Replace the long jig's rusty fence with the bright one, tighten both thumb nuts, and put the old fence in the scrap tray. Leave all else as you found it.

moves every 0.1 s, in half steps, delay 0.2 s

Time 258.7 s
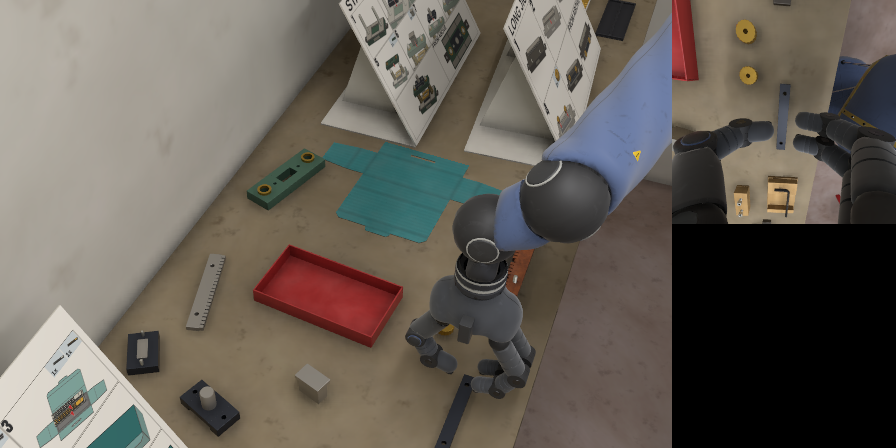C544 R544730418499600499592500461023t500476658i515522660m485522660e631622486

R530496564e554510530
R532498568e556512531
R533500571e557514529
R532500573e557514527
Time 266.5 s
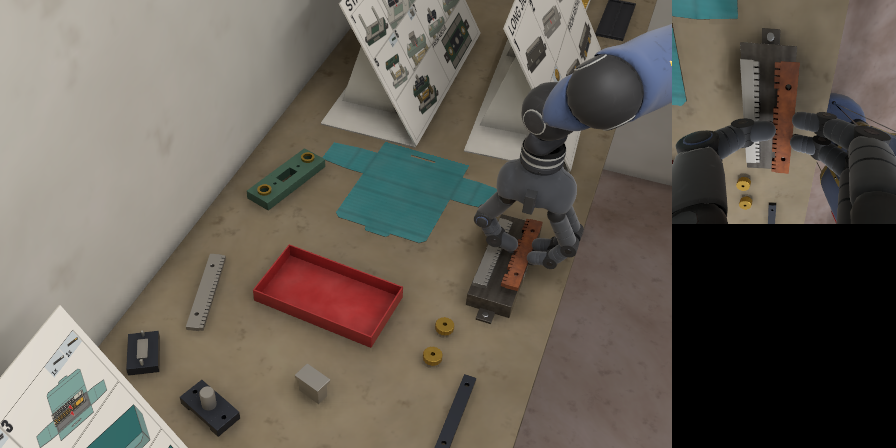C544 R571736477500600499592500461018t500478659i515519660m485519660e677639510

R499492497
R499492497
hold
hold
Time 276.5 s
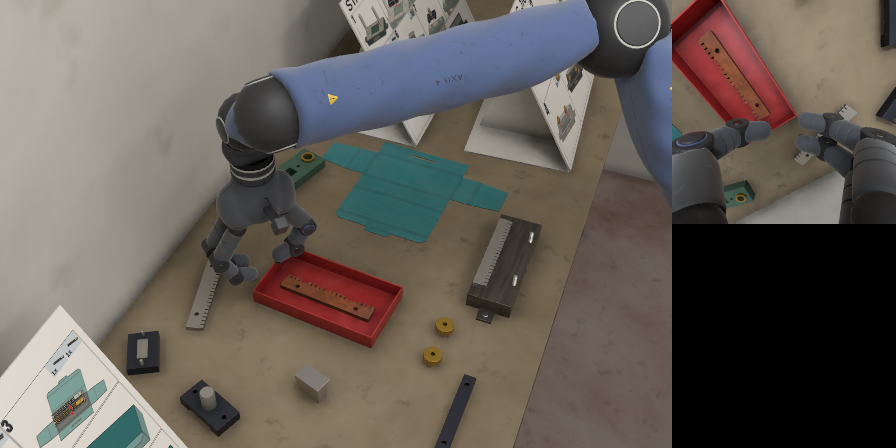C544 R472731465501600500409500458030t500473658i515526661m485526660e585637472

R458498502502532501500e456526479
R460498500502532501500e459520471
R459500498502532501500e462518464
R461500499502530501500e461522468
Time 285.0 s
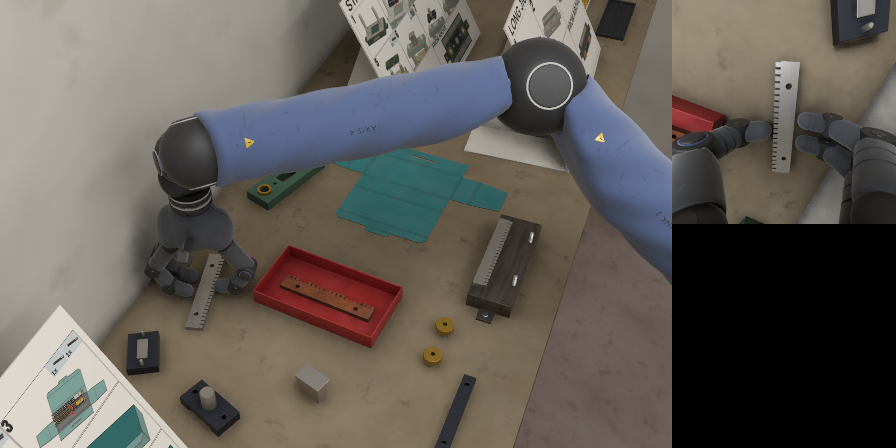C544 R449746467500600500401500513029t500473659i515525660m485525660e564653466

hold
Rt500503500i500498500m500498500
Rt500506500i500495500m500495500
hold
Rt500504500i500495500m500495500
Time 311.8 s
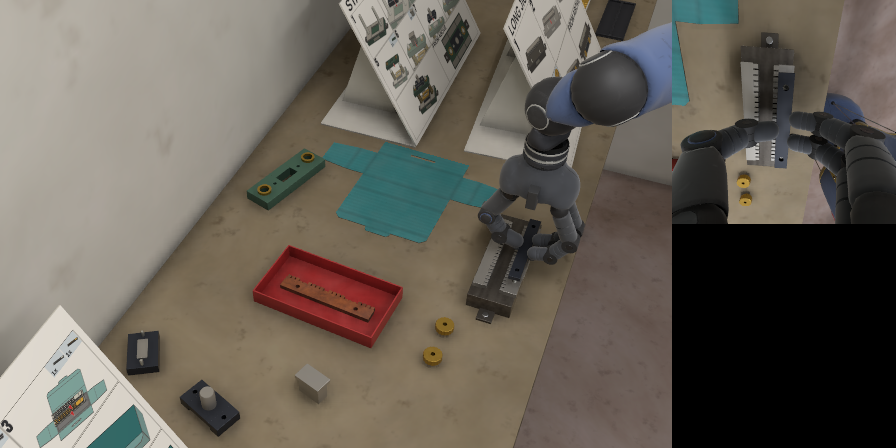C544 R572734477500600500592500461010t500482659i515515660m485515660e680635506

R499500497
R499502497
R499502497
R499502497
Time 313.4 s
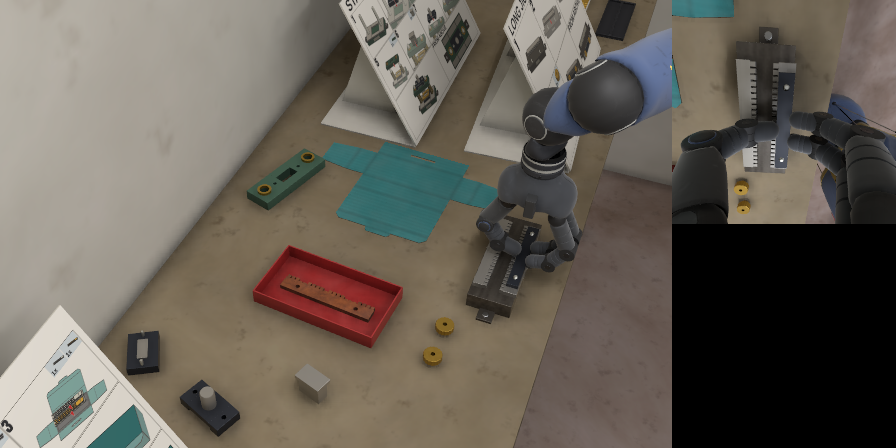C544 R572738477500600500592500461010t500483659i515515660m485515661e678636507

R499496497
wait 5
R501498498t500508496i500494497m500494497
Rt500502499i500499499m500498499
Rt500499500i500501500m500501500
R499498497t500497500i500503500m500503500
Rt500496500i500504500m500504500
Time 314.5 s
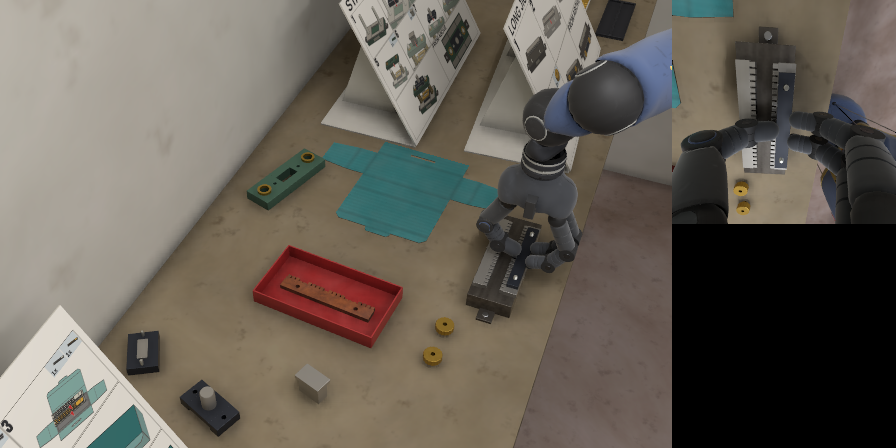C544 R572738477500600500592500461010t500482660i515515661m485515661e679636507

Rt500494500i500506500m500506500
hold
Rt500498499
hold
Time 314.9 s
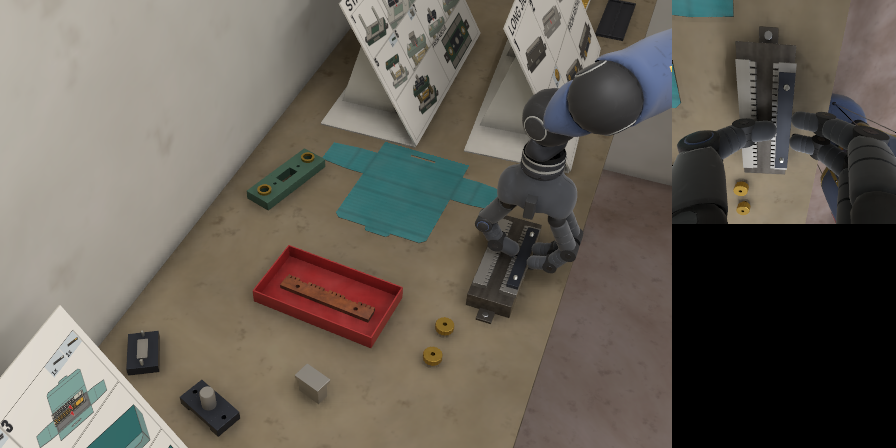C544 R572738477500600500592500461018t500479660i515519660m485519661e678636507

hold
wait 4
R501482498t500495500i500505499m500505499
R499466497m500506499
R491460487t500495500i500505500
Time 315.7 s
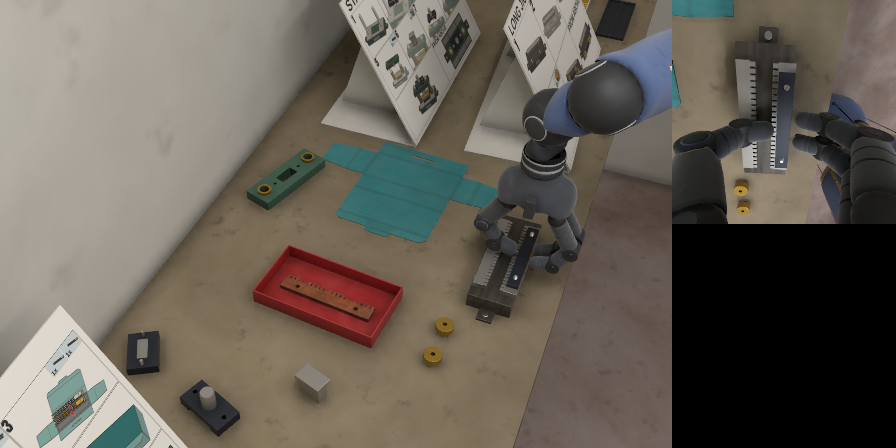C544 R572738477500600500592500461023t500476659i515522661m485522661e678636507

R480464475
R464478463e464478482
R454492454e447480483
R447498449e439484487
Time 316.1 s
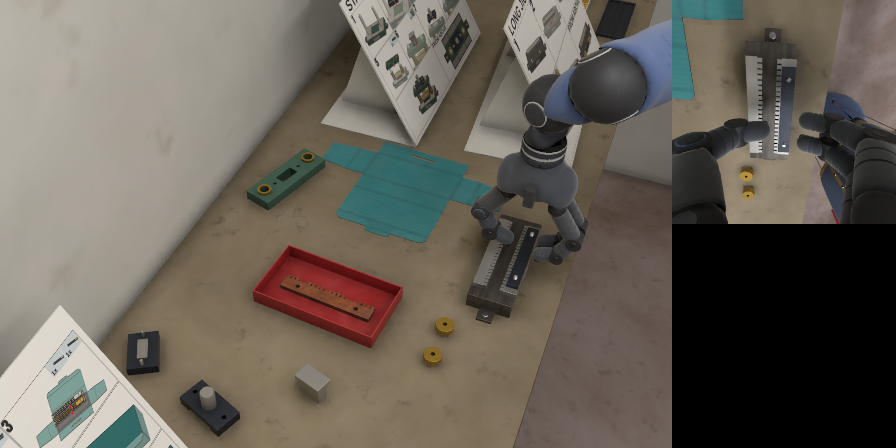C544 R570731475499600500592500461033t500471658i515527660m485527660e678633504

R445498446e437488488
R445498446e436490485
R445498446e436492485
R442498446e436492485
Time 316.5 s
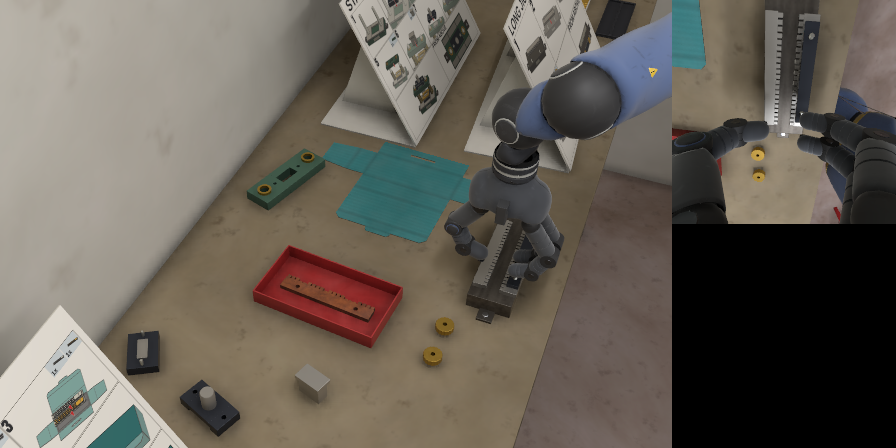C544 R558730464500600500592500461034t500471659i515527660m485528660e664628499

R442504449e433496486
R451518457e439504495
R463536465e447512504
R480546480
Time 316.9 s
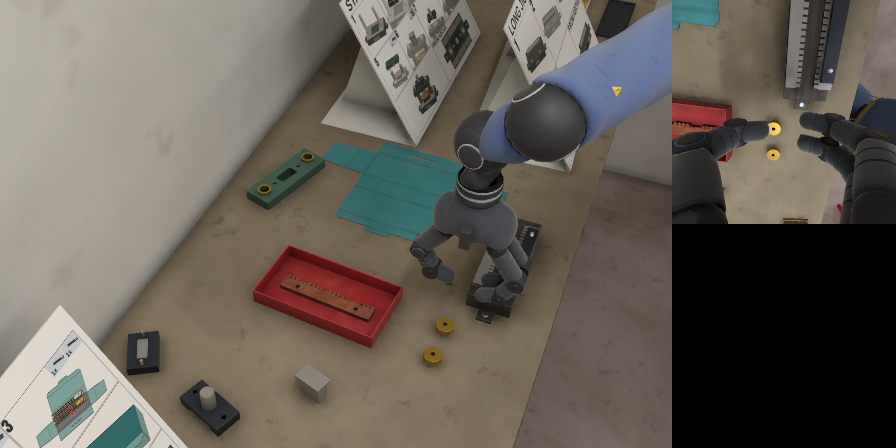C544 R545731453501600500592500461034t500471659i515527660m485528660e648625495

R494548491
R501542498
R501532498500500500500
R501518498
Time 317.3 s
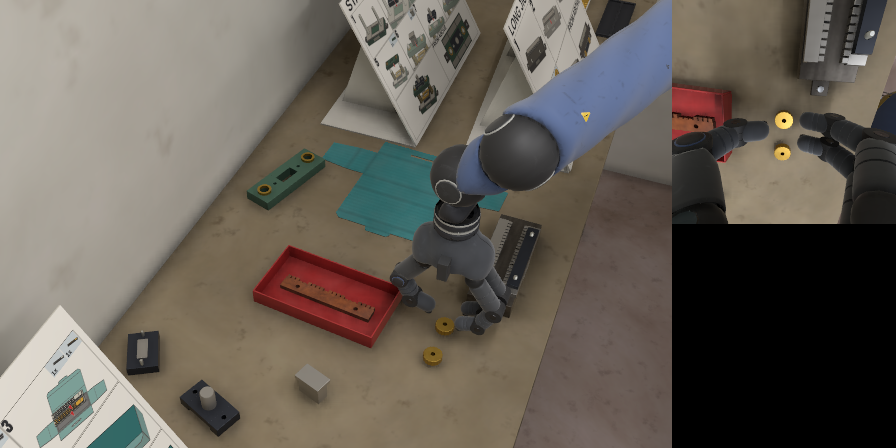C544 R540740449500600500592500461034t500471659i515527660m485528660e638628496

hold
hold
hold
R499500497t500503500i500499500
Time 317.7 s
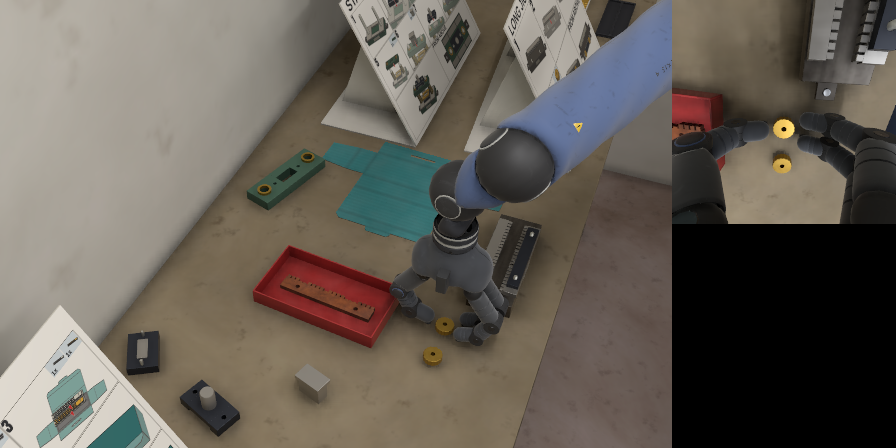C544 R540745449500600500592500461034t500471659i515527660m485528660e636630498

R499502497t500506498i500496498m500497499
R499504497t500502500i500499500m500499500
R499504497t500504499i500496499m500496499
R499504497t500507497i500494498m500494498
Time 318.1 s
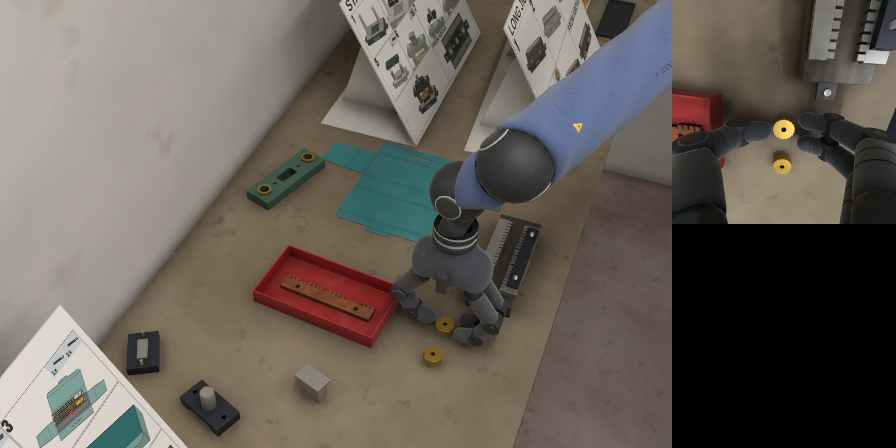C544 R540746449500600500592500461029t500474658i515525659m485527659e636630499

R498504496t500510496i500492497m500492497
Rt500499501i500500501m500500501
R499502497499502502500t500494503i500504502
Rt500492504i500504503m500503503
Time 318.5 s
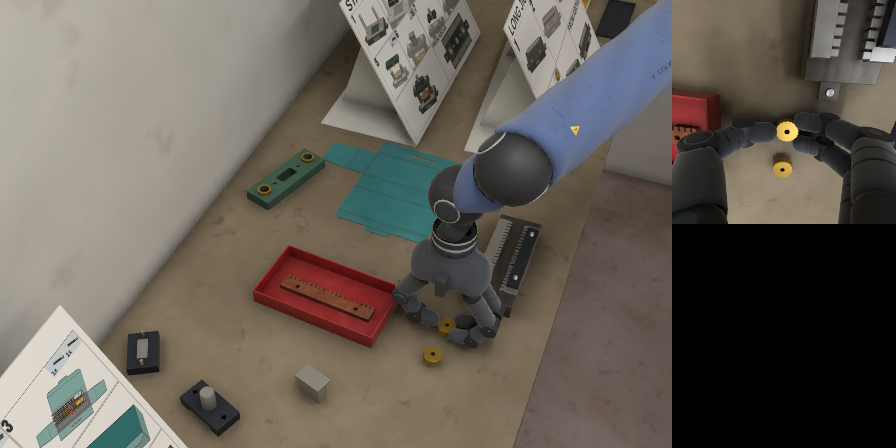C544 R540747449500600500592500461018t500481655i515521658m485522658e635631499

Rt500496502i500503501
Ri500501500m500501500
Rt500501500
Rt500507500i500495500m500495500
Rt500506499m500495500
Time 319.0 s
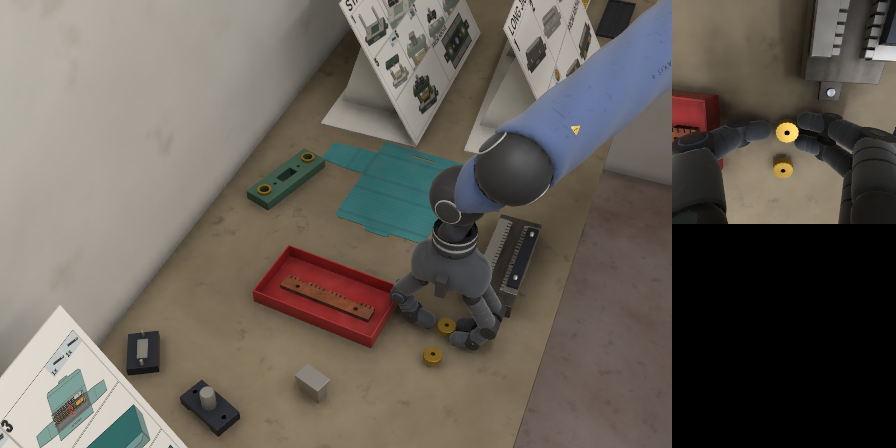C544 R540748448500600499592500460028t500473659i515525660m485524660e635632500

Ri500495500m500495500
Rt500503500i500495500m500495500
Rt500498500i500499500m500499500
Rt500501498i500498498m500498498
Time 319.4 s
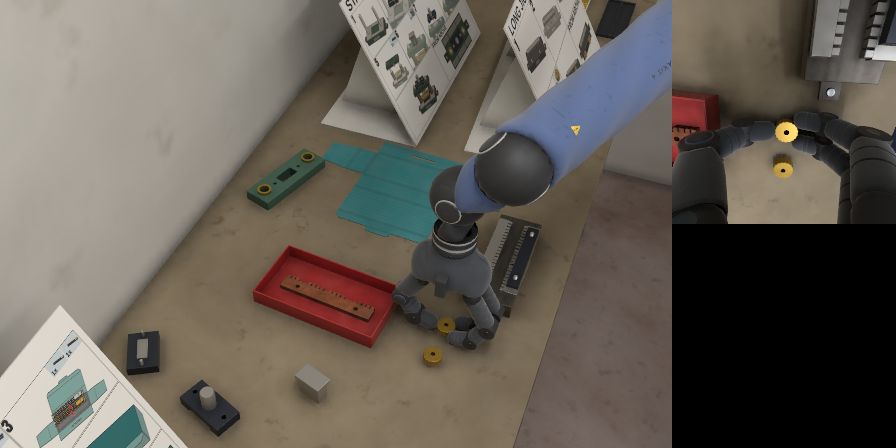C544 R540748449500600499592500460019t500479659i515520660m485520660e635632500

Rt500504496i500496497m500496497
Rt500507496i500495497m500495497
Rt500506497
Rt500506498i500495499m500495499
Rm500495498
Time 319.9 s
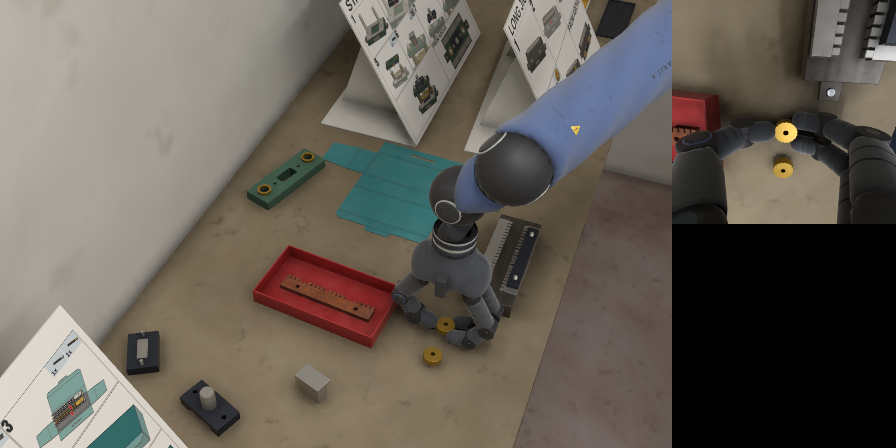C544 R540748449500600499592500460017t500479657i515519659m485519659e635632500

hold
Rt500506498i500494498m500494498
hold
hold
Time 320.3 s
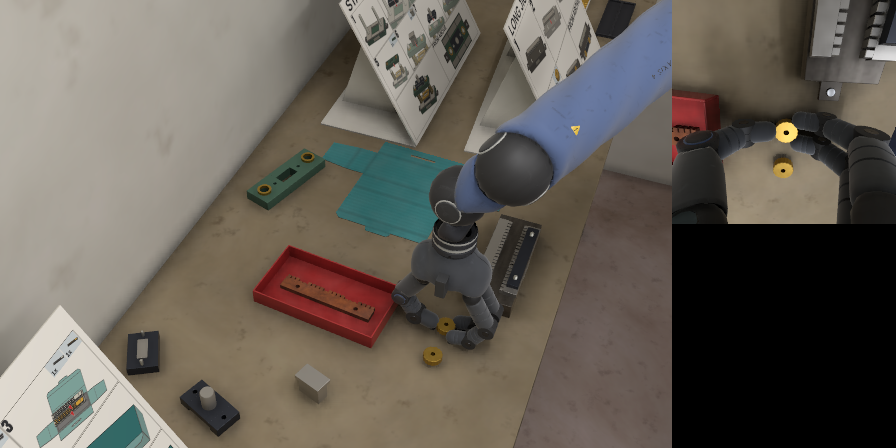C544 R540748449500600499592500460016t500480658i515519660m485519660e635632500

hold
R501490498500496500500
R501482498500492500500
R501476498502490501500e513486487
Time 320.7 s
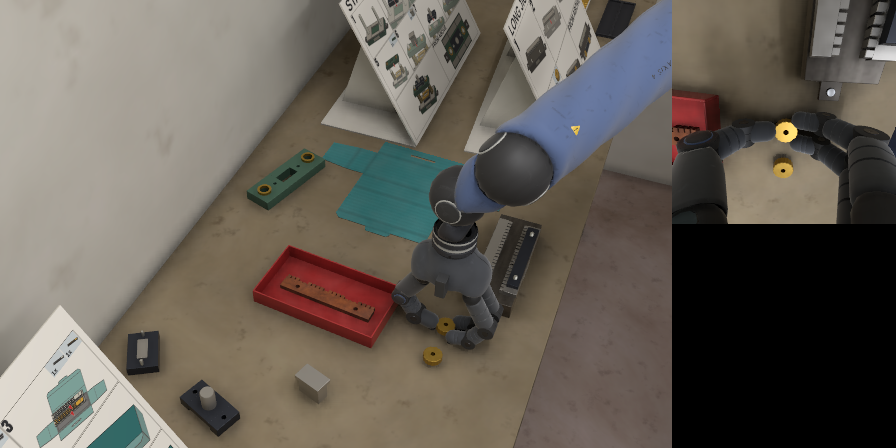C544 R540748449500600499592500460016t500479658i515518660m485518660e635632500

R501472498503486499500
R502470497501482498500
R499468497500478500500
R499464497500474500500
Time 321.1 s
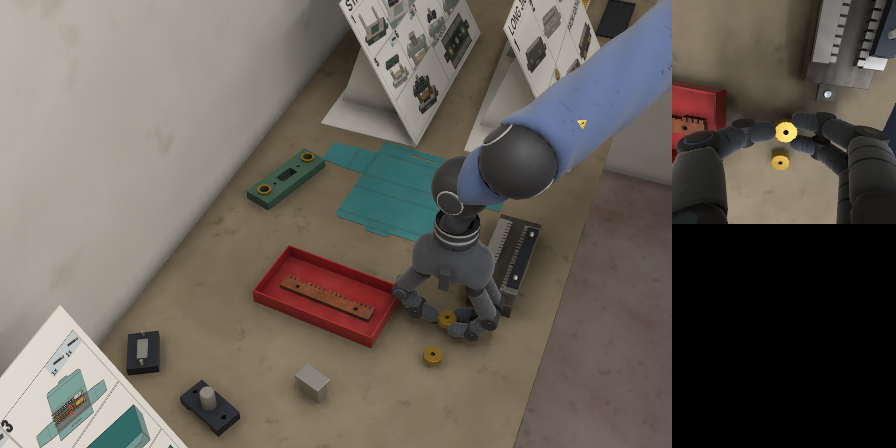C544 R540743449500600500595500468016t500479658i515518660m485518660e638629497

R501460498500472500500
R504458500500468500500
R508458505500466500500e529482481
R512464515500464500500
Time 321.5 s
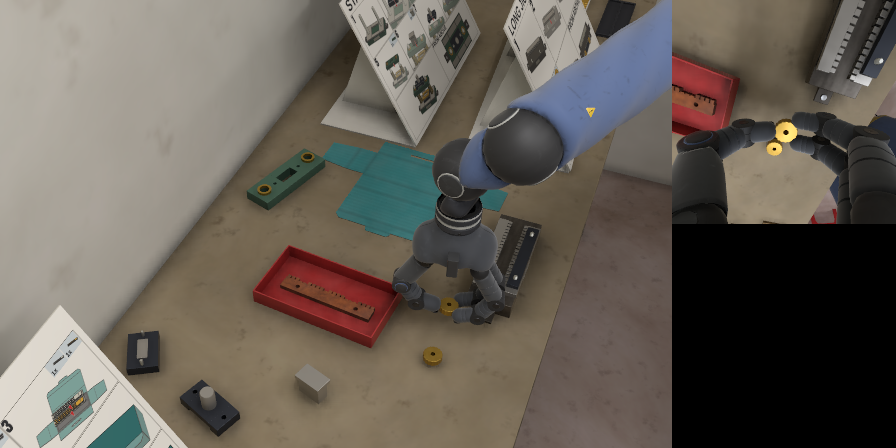C544 R540736449500600500599500487016t500479658i515518660m485518660e641626494

R519472522501464498500
R527482529501464498500e535502508
R530490531500464500500e532520532
R532496532500464500500e533522533
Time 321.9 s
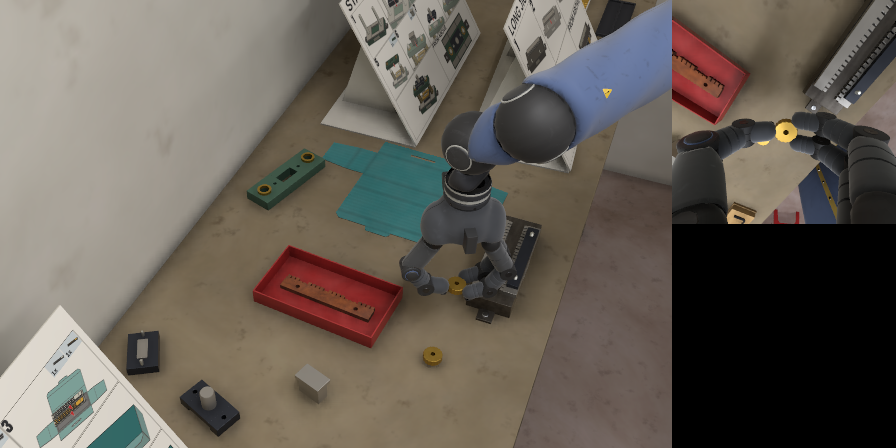C544 R543728452500600500599500514016t500479658i515518660m485518660e648622491

R532498532503464499500
R533496530503464499500
R533496530501464498500
R533498533501462498500
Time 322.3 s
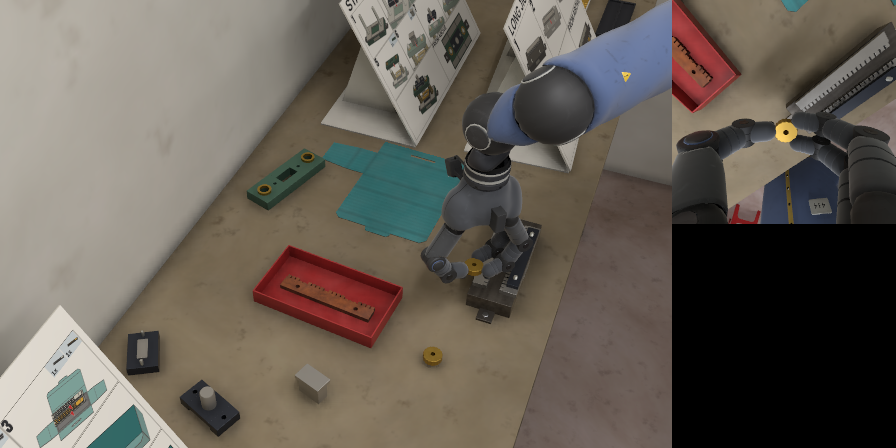C544 R550727460500600500591501542016t500479658i515518660m485518660e657625496

R533498533500464500500
R533498533500464500500
R532496532503464499500e531524529
R532498532503464499500
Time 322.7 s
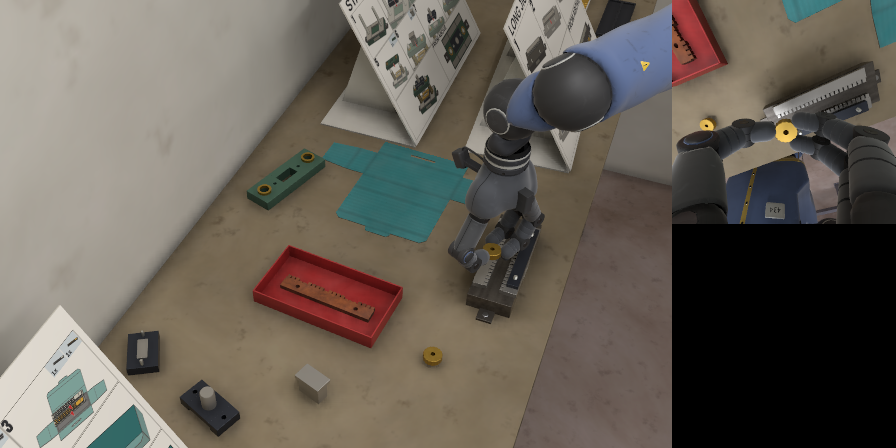C544 R558727468500600499576501566016t500479658i515518660m485518660e666627498

R533500533501464498500
R533496530501464498500
R531496529501464498500
R528498530500462500500
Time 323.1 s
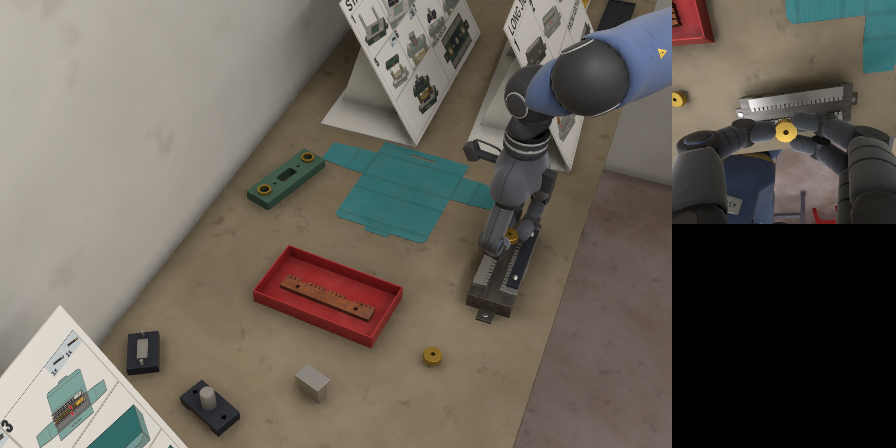C544 R565727476500600500554501584016t500479658i515518660m485518660e674631502

R527500529502464501500
R526498526503468499500e531504500
R523498524501470498500e527504498
R519506519501474498500e521508504
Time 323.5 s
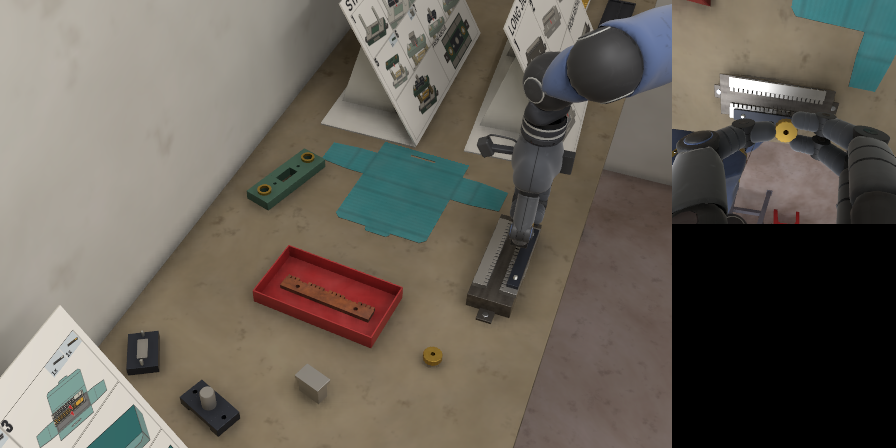C544 R572728483499600499528501596016t500479658i515518660m485518660e682634504

R515516514503478499500
R508520505502482501500
R503522499500484500500
R499520497500488500500
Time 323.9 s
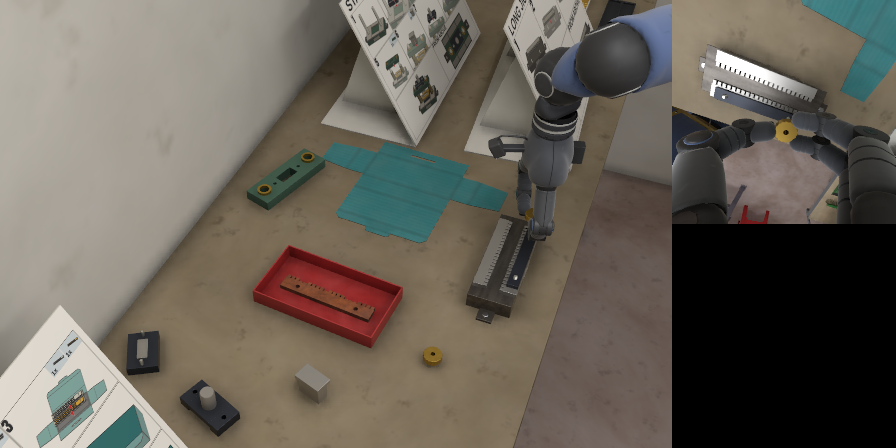C544 R576730488500600500508500600016t500479658i515518660m485518660e686635504

R500516496500492500500i500494497
R502508497
hold
hold
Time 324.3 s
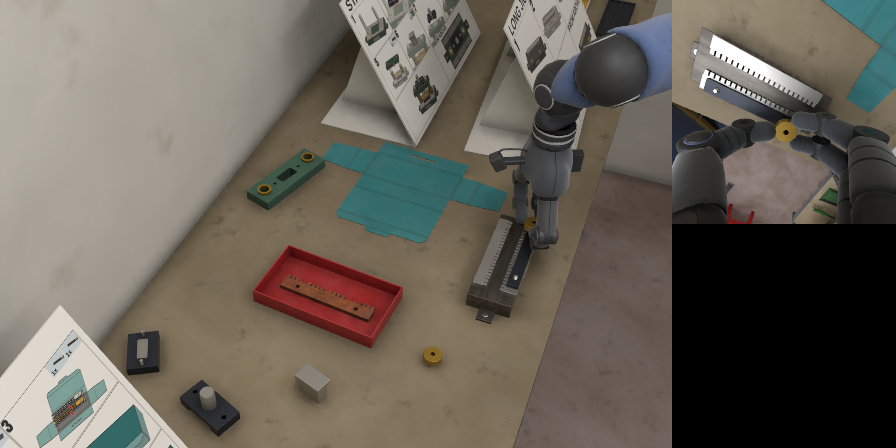C544 R576735488500600500498500600016t500479658i515518660m485518660e686637507

R499498497
R498500499
R498502499501500498500
R500502500
hold
